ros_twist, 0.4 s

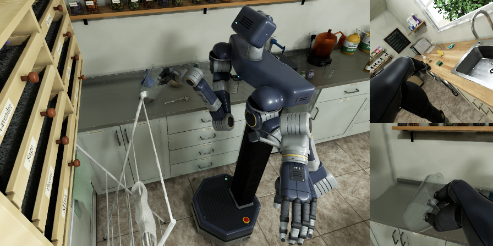R 408 -228 368, 63 -28 -73, -6 -95 31, 0, tips 17 39 124, 21 55 126, 4 49 123, -12 49 122, -26 59 109. L 269 621 477, 20 37 -90, -43 -80 -43, 96, tips 15 12 123, 21 -106 124, 4 -106 125, -13 -107 122, -28 -104 102. Camera 562 807 1024, -20 -71 -67, -96 27 0

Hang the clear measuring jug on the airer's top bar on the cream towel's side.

right_twist: {linear: {x: -0.057, y: 0.247, z: -0.017}, angular: {x: -0.68, y: -0.18, z: 0.18}}
right_gripper: {position: 0.000}
right_thumb: {thumb_x: 0.000, thumb_y: 0.000, thumb_z: 0.000}
right_index: {index_x: 0.000, index_y: 0.000, index_z: 0.000}
right_middle: {middle_x: 0.000, middle_y: 0.000, middle_z: 0.000}
right_ring: {ring_x: 0.000, ring_y: 0.000, ring_z: 0.000}
right_little: {little_x: 0.000, little_y: 0.000, little_z: 0.000}
left_twist: {linear: {x: 0.000, y: 0.000, z: 0.000}, angular: {x: 0.00, y: 0.00, z: 0.00}}
left_gripper: {position: 0.096}
left_thumb: {thumb_x: 0.000, thumb_y: 0.000, thumb_z: 0.000}
left_index: {index_x: 0.000, index_y: 0.000, index_z: 0.000}
left_middle: {middle_x: 0.000, middle_y: 0.000, middle_z: 0.000}
left_ring: {ring_x: 0.000, ring_y: 0.000, ring_z: 0.000}
left_little: {little_x: 0.000, little_y: 0.000, little_z: 0.000}
